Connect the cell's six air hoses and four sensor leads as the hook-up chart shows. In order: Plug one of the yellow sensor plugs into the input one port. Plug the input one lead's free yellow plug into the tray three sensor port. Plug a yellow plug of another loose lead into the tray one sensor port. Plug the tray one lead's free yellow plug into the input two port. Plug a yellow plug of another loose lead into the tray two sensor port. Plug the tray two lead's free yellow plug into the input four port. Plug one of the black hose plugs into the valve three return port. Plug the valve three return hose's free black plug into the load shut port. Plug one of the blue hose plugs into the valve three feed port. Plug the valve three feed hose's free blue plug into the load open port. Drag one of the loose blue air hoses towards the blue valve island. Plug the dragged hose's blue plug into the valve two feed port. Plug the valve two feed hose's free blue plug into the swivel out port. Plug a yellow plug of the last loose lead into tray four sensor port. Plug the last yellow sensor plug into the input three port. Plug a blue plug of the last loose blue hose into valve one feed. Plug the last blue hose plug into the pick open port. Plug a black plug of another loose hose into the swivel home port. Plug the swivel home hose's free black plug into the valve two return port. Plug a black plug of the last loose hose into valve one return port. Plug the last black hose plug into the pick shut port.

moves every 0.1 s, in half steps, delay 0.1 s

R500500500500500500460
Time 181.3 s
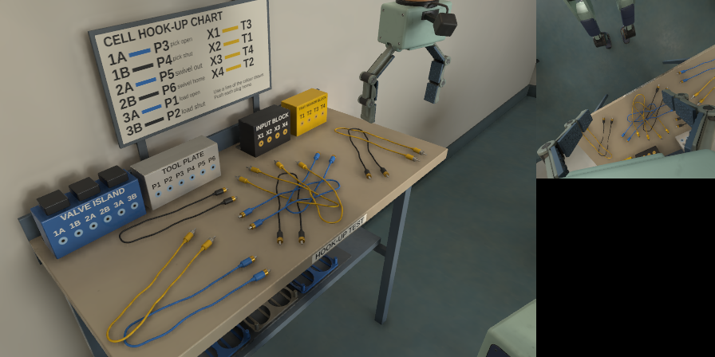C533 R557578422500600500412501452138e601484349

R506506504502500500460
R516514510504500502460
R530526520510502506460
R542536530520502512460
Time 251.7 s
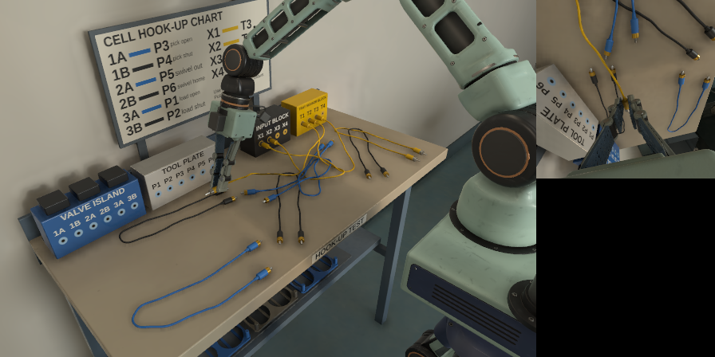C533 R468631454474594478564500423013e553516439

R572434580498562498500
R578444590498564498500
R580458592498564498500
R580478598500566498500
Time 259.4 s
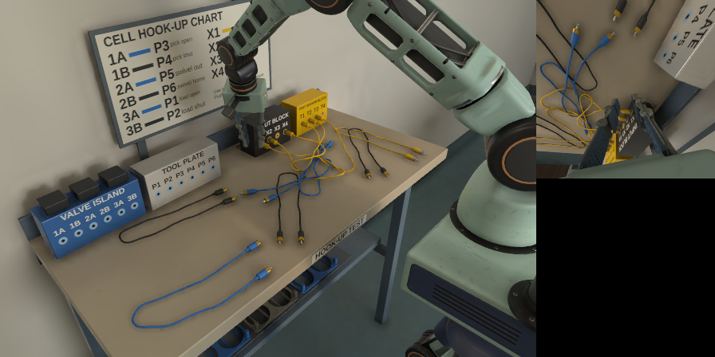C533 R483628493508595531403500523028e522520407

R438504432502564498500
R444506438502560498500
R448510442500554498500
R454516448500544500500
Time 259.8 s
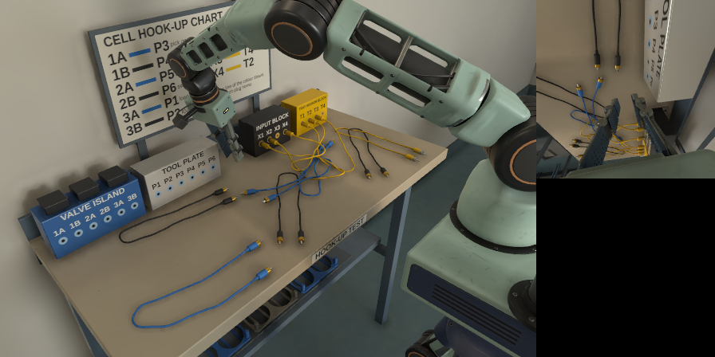C533 R470629478523594526424501565028e511533400

R460524456500532500500
R472528468500520500500
R488530486
R498522498
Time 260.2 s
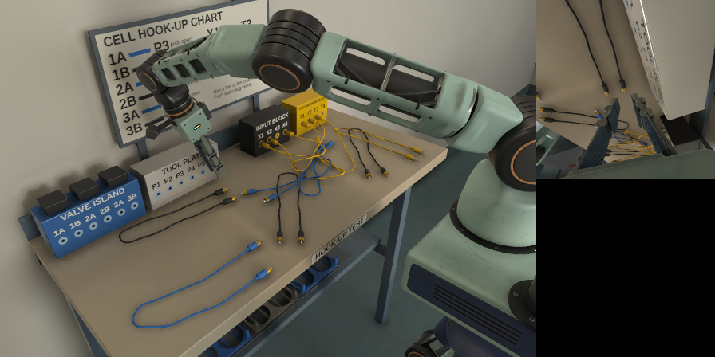C533 R461634468529594520443501582028e506545400

hold
hold
hold
R496514498500502500497
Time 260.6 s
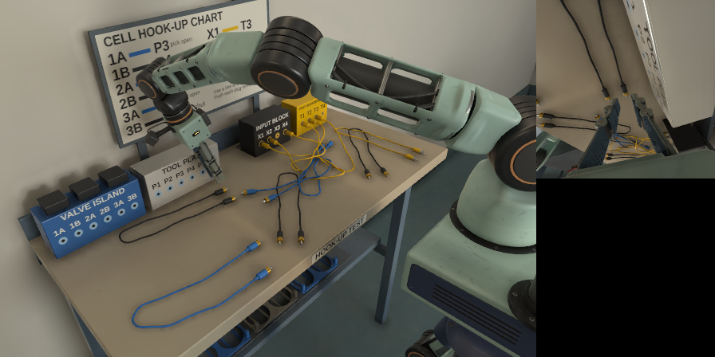C533 R461637468529594519443501582028e506546400

R490530498500502500497
R490544498500502500500
R492546498
R496542498
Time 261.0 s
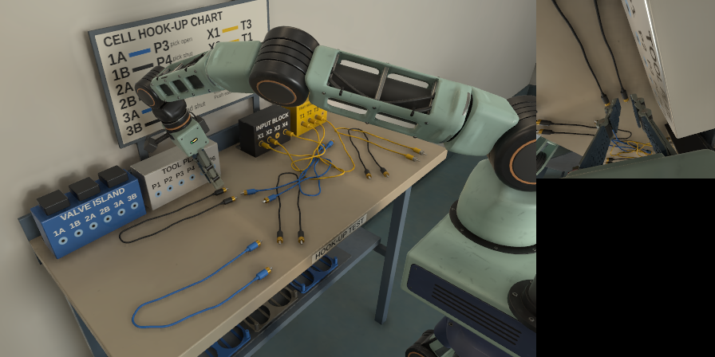C533 R460642468529594519444501583025e505551402

R496532500
R500516500
hold
hold
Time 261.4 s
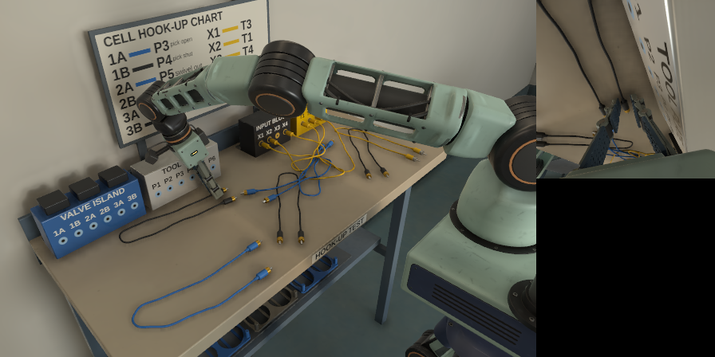C533 R459649468529594519444500583025e504555403

R500504500
hold
R500504500500500500490
R500504500500500500490
R502504498498500498490
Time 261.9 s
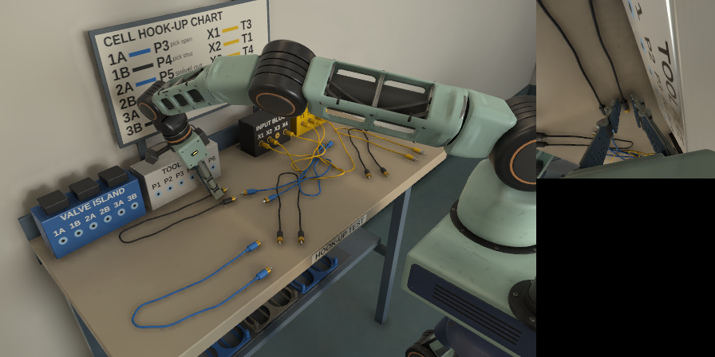C533 R459649468529594519444500583023e504555402

R502502498498500498485
hold
hold
R502502500500500500500
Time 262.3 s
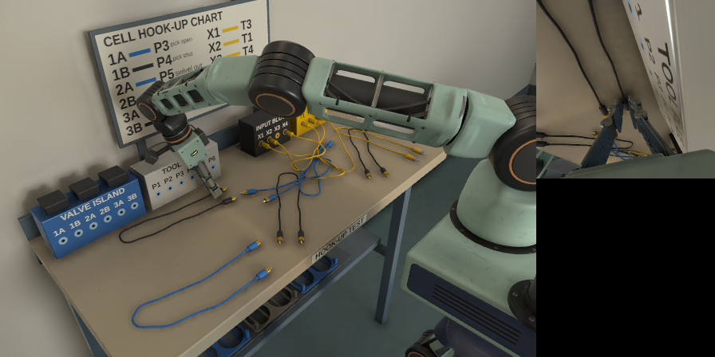C533 R459649468529594519444501583013e504556403

hold
hold
hold
R500484500
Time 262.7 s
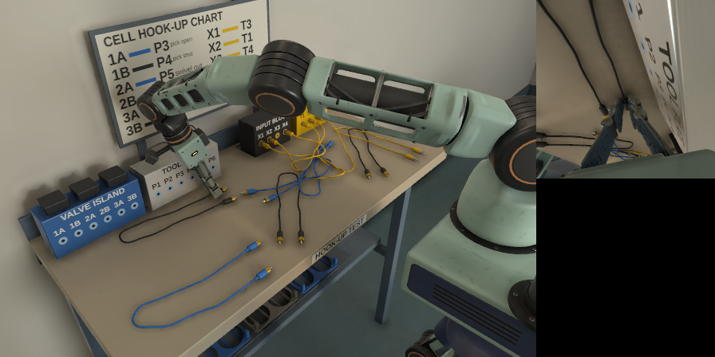C533 R459649468529594519444500583013e504555403

R500462498500498500500
R498436492500486500500
R494424482500472500500
R492426470500456500500
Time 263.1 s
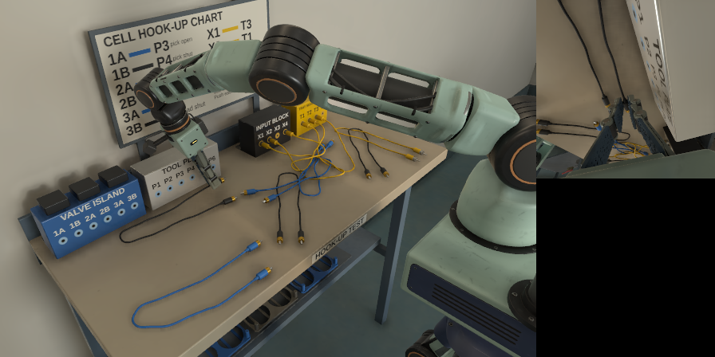C533 R459639466527594521438500579013e505549400

R490434460500442500500
R488444454502438498500
R486448448502436498500e534426438
R482454442500436500500e538432448
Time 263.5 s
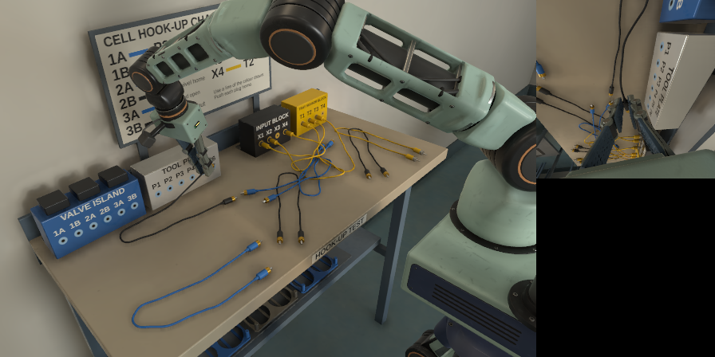C533 R456625457516594531411500545013e510531388

R478460440498436500500
R470472442498436498500
R460486442498436498500
R450506448498436500500
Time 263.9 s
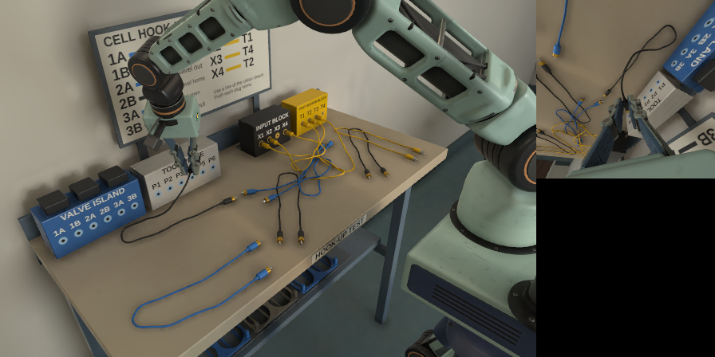C533 R450618444500594534400501497013e519517379

R444520458500436502500
R442534468498436502500
R440542478498438502500
R440552488498448502500
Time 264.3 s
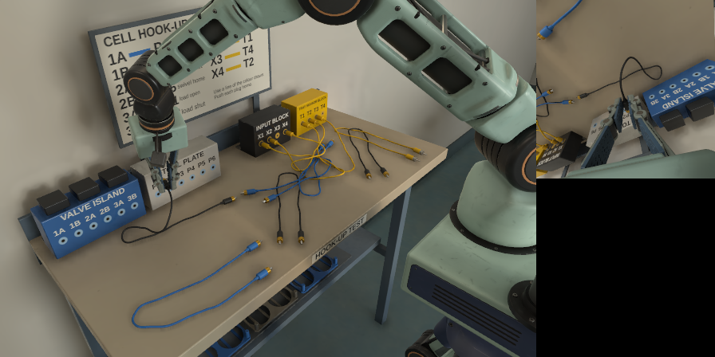C533 R438623436484594530413501450013e520516381

R442560494498462500500
R450560502500478500500
R462552512500492502500
R476538516
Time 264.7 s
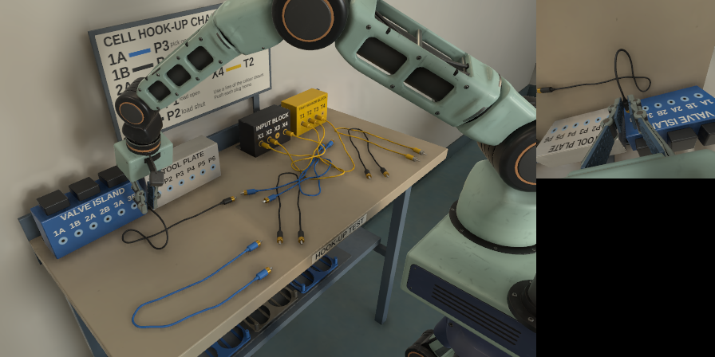C533 R427635435478594525428502431013e514525388

R486528514
R492516508
R498504502
hold
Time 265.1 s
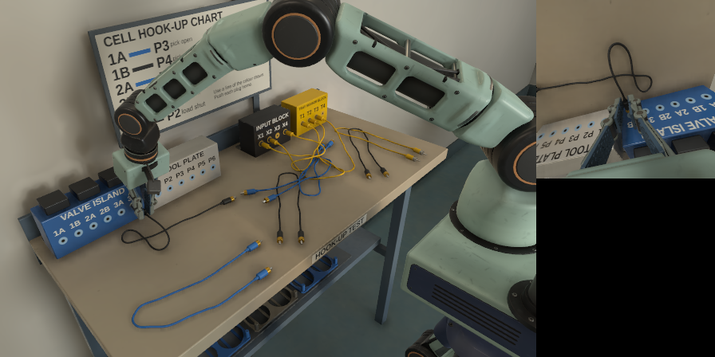C533 R424641438477594525428501431013e510531391

hold
hold
hold
hold
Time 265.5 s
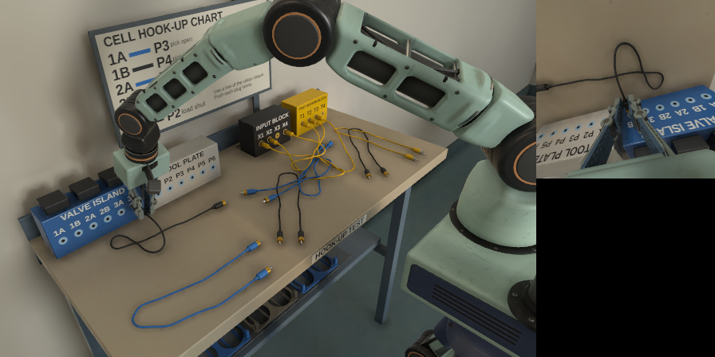C533 R424640437477594525428501431013e510531391

hold
hold
hold
hold
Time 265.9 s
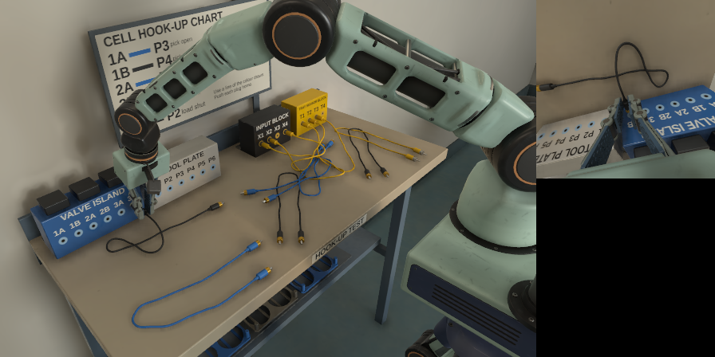C533 R424640437477594525428501431013e510531391

hold
R498500500
R496502500
R492502502
R492500506
R492498508
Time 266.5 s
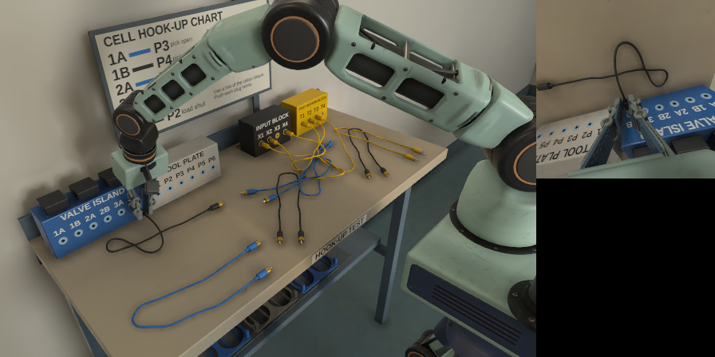C533 R423641438477594525428501431013e510532391

R492500508
R490500510
R488500510
R486500512
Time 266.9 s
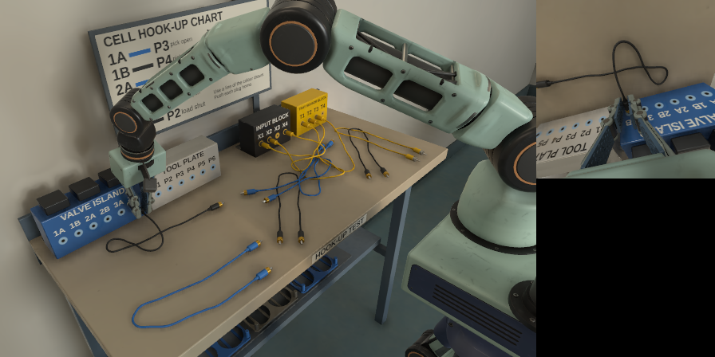C533 R422640439478595524428501431013e509534392

R484500516
R482500518
R482498518
R480496520
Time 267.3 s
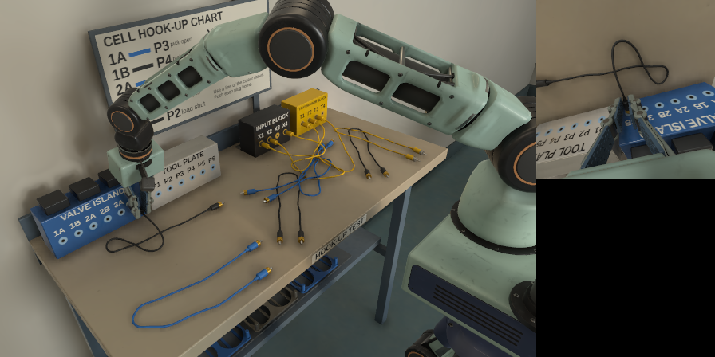C533 R421641440479595524427501431013e508536394

R484498516
R482498518
R480498520
R478498522
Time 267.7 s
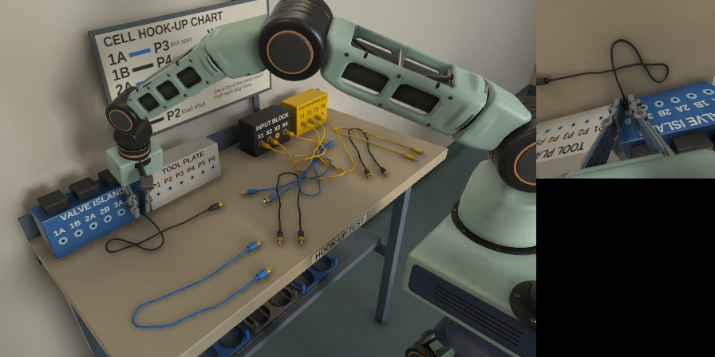C533 R420641440480595523427501431012e508537394

R476498524
R498504502500500500500
hold
hold
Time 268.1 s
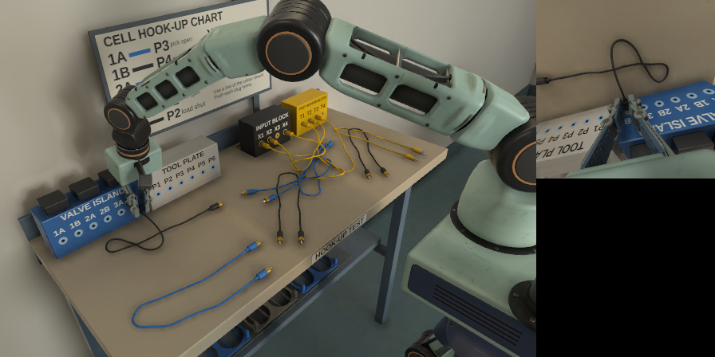C533 R420641440481596522427501431013e508538395

hold
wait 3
R500504500
hold
hold
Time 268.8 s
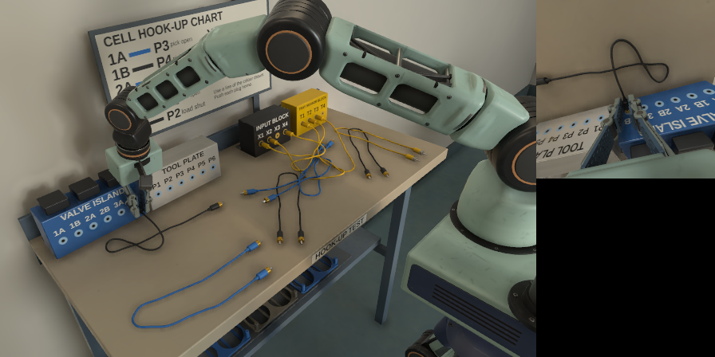C533 R420641440480595523427501431012e508537394

R500504500500500500512
hold
hold
hold
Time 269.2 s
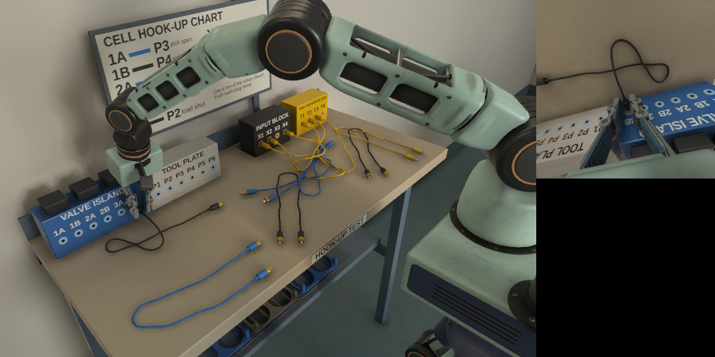C533 R420641440480595523427501431022e508537394

R502496498
R504482496
R510464494500502500500
R528452496500510500500
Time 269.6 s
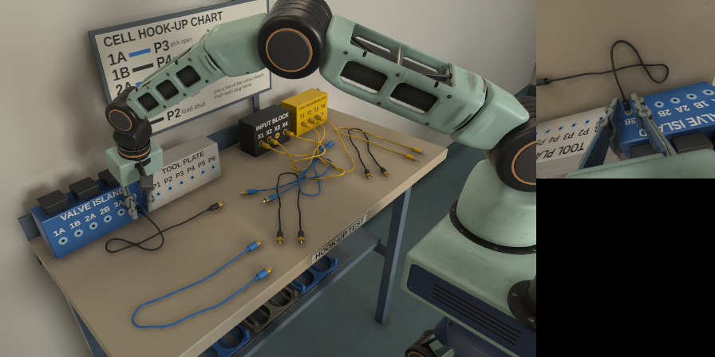C533 R421640440480595523427501431025e509536394

R546448500500522500503
R550460508500540500500
R548478514500556498500
R546492516502564498500
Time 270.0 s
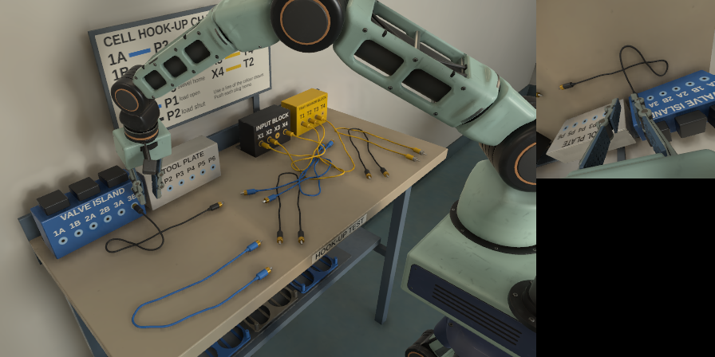C533 R429630440483595526417500445025e513526389

R546496516502564498500
R548498518502564500500
R546500520502564500500
R546502520502566498500
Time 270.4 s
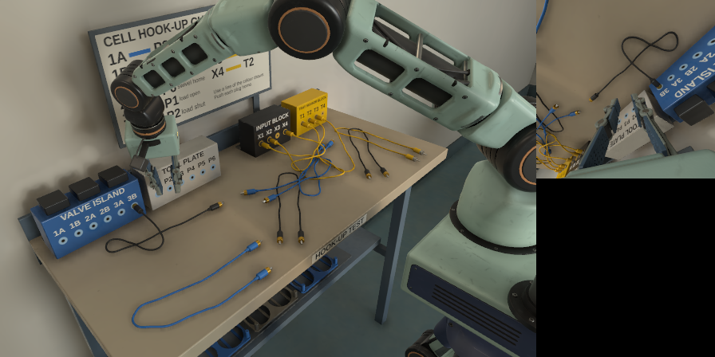C533 R439628444498595532400501490028e512527383

R546504518502566498500
R546508518502564498500
R546508518502562498500
R542510518502558500500
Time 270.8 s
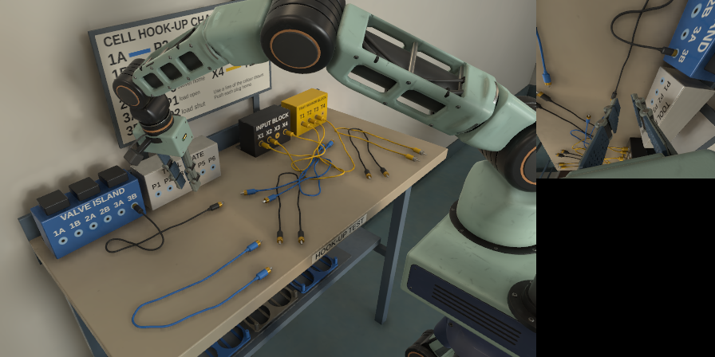C533 R450629447514594530408501539028e510531383

R534512514502552500500
R530516512502544498500
R524522510500534498500
R514526506500522500500
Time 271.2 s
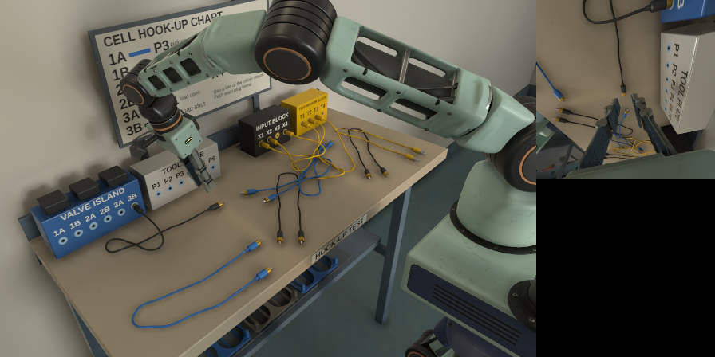C533 R458632451525594524431500572028e508536386

R506524502500512500500
R500516500
hold
R500500500500500500500
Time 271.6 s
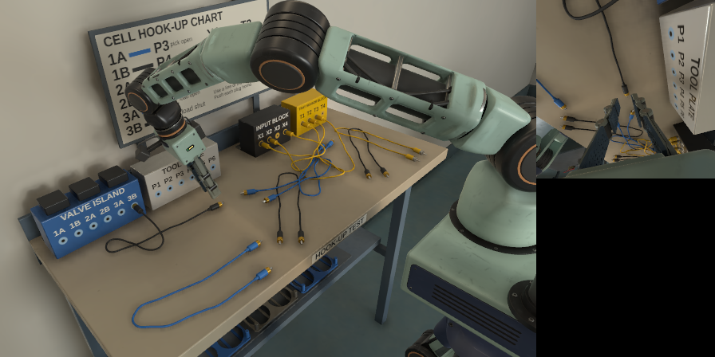C533 R460636452528594521439500580028e506539388

hold
R500502500500500500497
R498516502
R496530502
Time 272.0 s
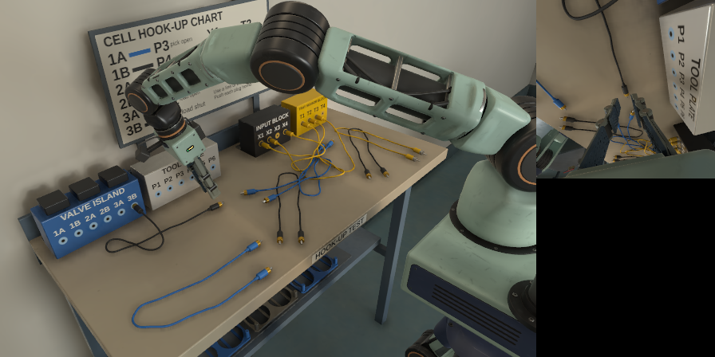C533 R460637452528594521439500580025e506539388

R496542502500502500500
R496546502
R498540502
R498530500
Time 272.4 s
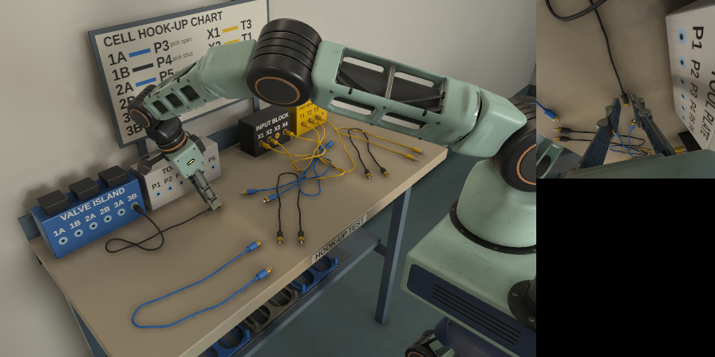C533 R459646452528594520440501580025e504545390

R500516500
hold
hold
hold
hold
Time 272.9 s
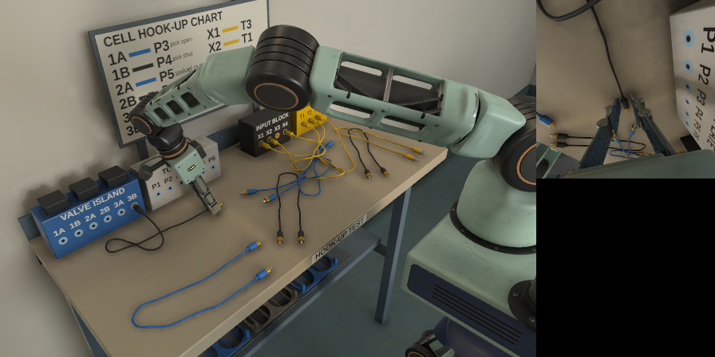C533 R459649452528594520440500580024e504547390

R500504500500500500475
hold
hold
hold
hold
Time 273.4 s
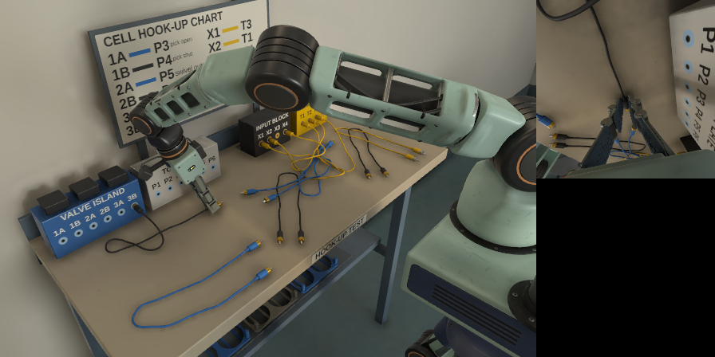C533 R459649452527594521440500580013e504547390

hold
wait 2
R500482498
R500460498500498498500
R500444498500480500500
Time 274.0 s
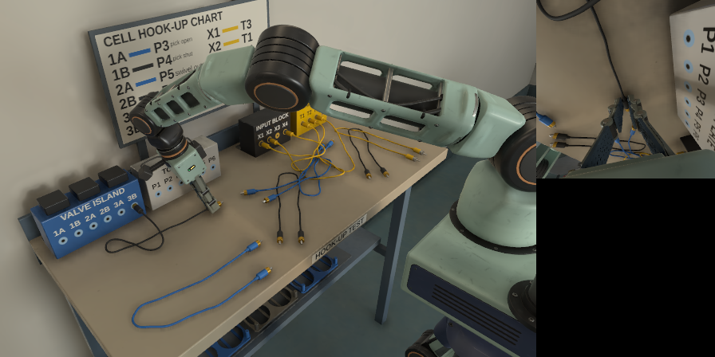C533 R459648452528594520440500580013e504546390

R500442498500460500500
R500444496500444500500
R498450492500436498500
R498454490500434498500
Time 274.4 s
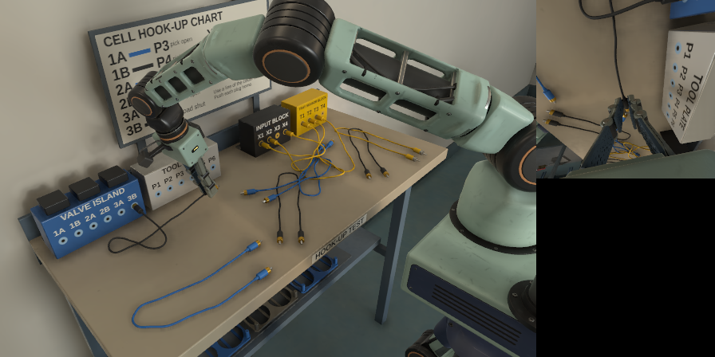C533 R458635452521594527421500561013e508534385

R498454486500432500500
R496456484500432500500
R492458482500432500500
R480478486500434500500
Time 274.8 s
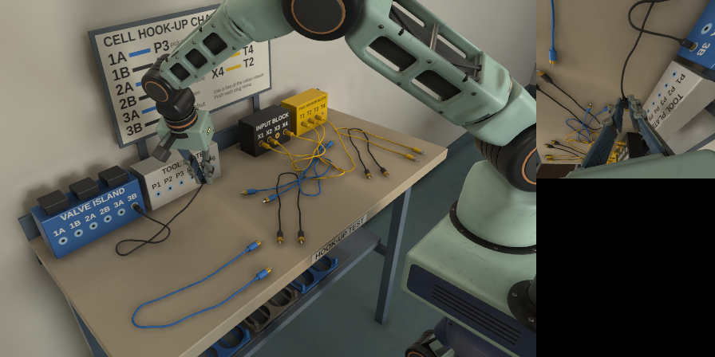C533 R458625449505594534401500513012e518518381

R468498496498434500500
R464518506498434500500
R464528512498432500500
R466536514500436502500
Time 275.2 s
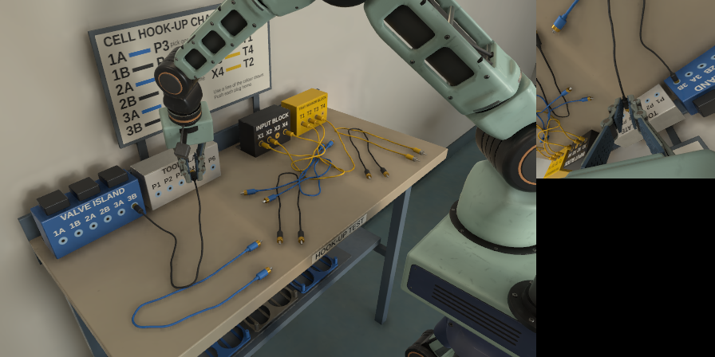C533 R451625448486594531410501457012e524512390

R466542518500446502500
R468550522498468500500
R468552524
R476544520
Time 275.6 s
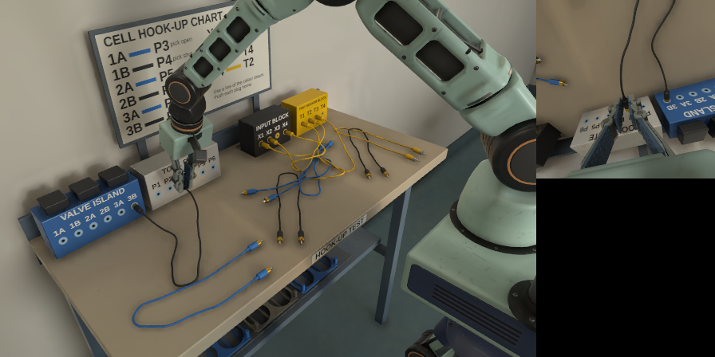C533 R444633452477594525428501431012e522516399

R486528514
R494512508502500502500
hold
R500500500
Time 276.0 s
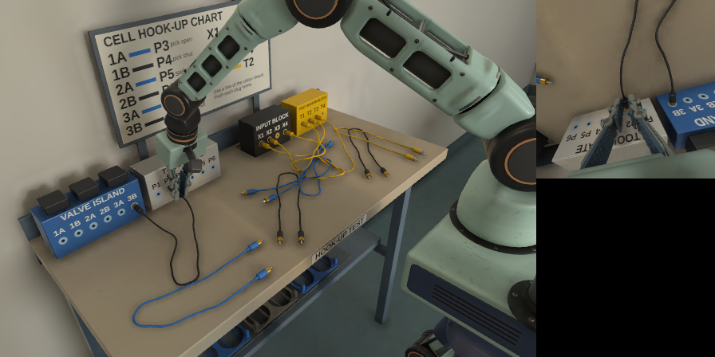C533 R441640455477594524428501430012e518522403

hold
hold
R496500504
R494502508
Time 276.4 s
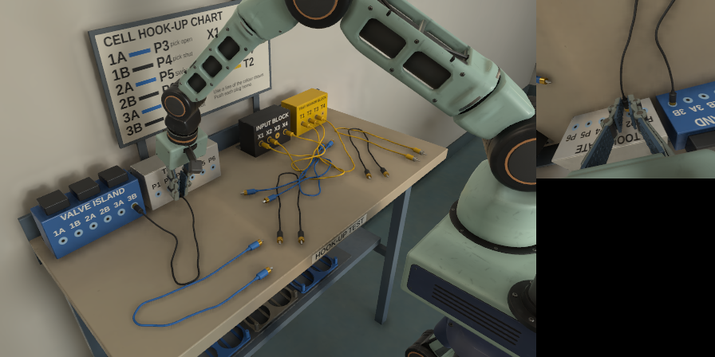C533 R441640455477594525428501430012e518522402

R492502508
R492502508
R492500508
R492500510
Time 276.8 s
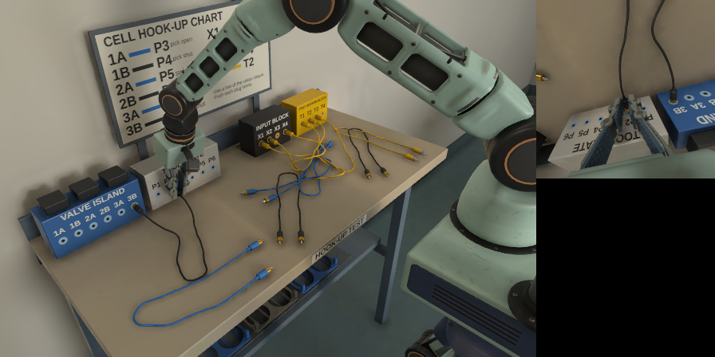C533 R439641456477594525428501431012e518524404

R490500510
R488500512
R484500516
R484500518
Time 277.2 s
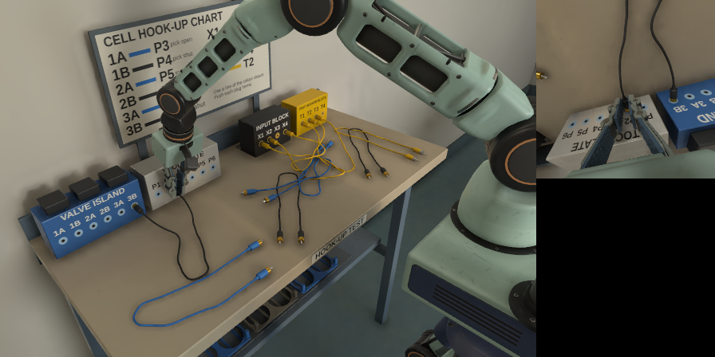C533 R438641457478595524428501431012e517525404

R482498518
R480498520
R484498516
R482498518
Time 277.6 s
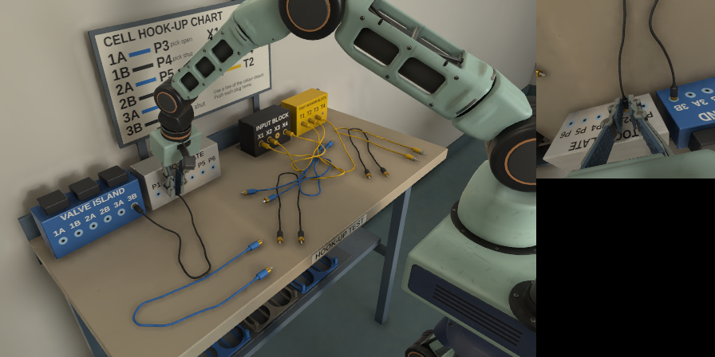C533 R437641458479595523428501431012e516527406

R480498520
R478498522
R476498524
R498504502500500500500
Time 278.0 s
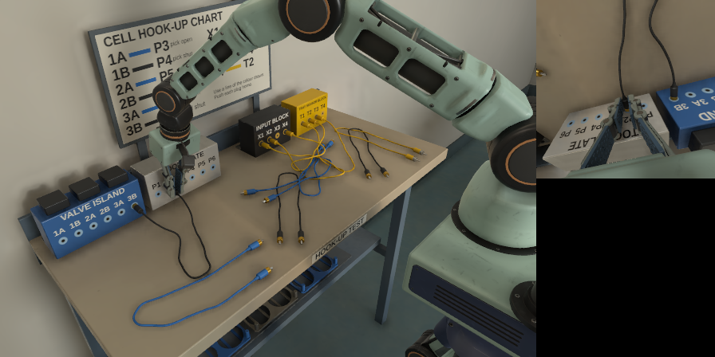C533 R437641458480595523428501431013e516528406

hold
hold
hold
hold
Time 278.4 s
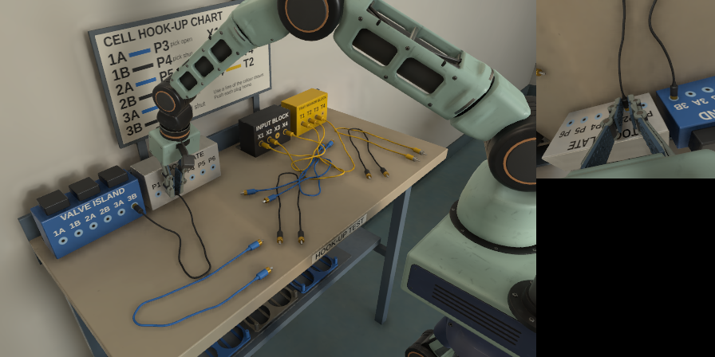C533 R437641459480595523428501431012e516527406

hold
R500504498
R502504498
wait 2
R502504498498500498512
hold
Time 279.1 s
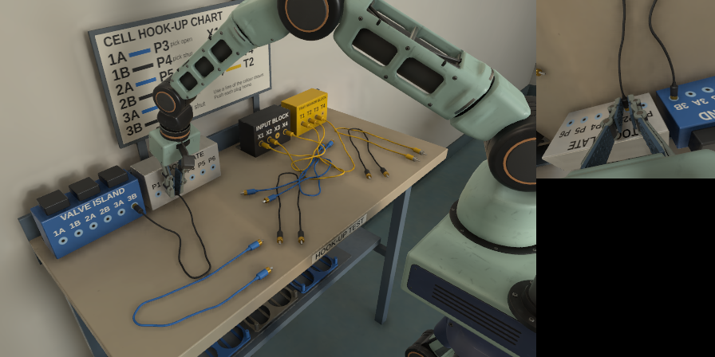C533 R437641459479595523428501431012e516527406

hold
hold
hold
hold
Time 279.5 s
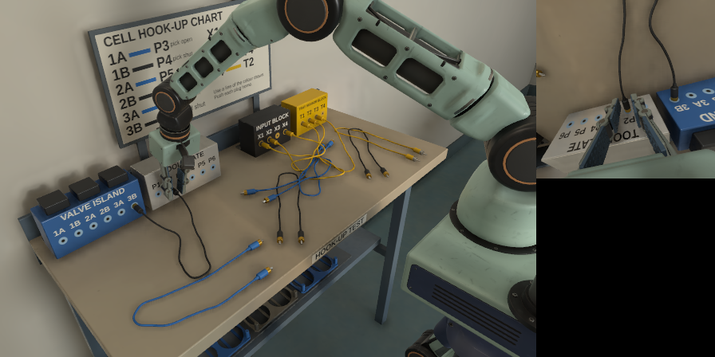C533 R437641458480595522428501431025e516528406

R502490496
R508472492
R518456480502502500500
R534448462500508500500
